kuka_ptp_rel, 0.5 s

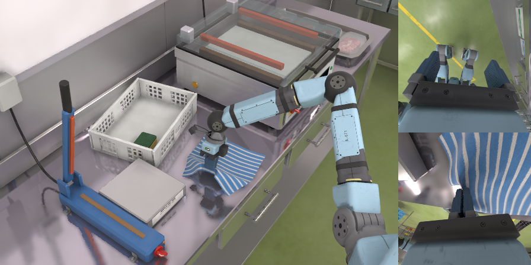R joints 15 123 -40 102 134 -58 23, 394 -694 917, 16 19 -97, -62 -74 -25, 2. L joints 89 9 -65 86 87 -115 76, 575 -14 1031, 0 0 -100, 0 -100 0, 94. Torso joints 119. Camera 609 420 2071, -11 -74 -66, -99 15 1

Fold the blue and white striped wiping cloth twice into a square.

R: PTP_REL {A1 14.24, A2 -2.05, A3 -10.14, A4 -4.58, A5 11.04, A6 -4.78, A7 -11.29}
R: GRIP(0.0)
